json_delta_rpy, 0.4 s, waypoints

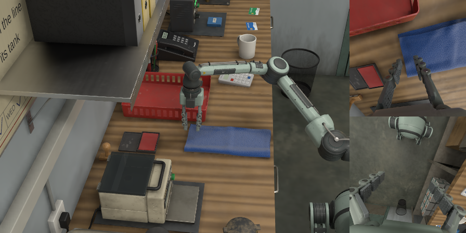R 481 29 242, 0 0 -100, 0 100 0, 116. L 175 723 63, 0 0 -100, -1 -100 0, 34. Camera -1293 550 1256, 78 13 -61, 14 -99 -3

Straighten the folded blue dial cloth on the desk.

{"right": {"position": {"x": 0.1, "y": 0.0, "z": -0.3}}, "left": {"position": {"x": 10.3, "y": 1.5, "z": -36.2}, "rotation": {"roll": 0.0, "pitch": 0.0, "yaw": 0.2}}}
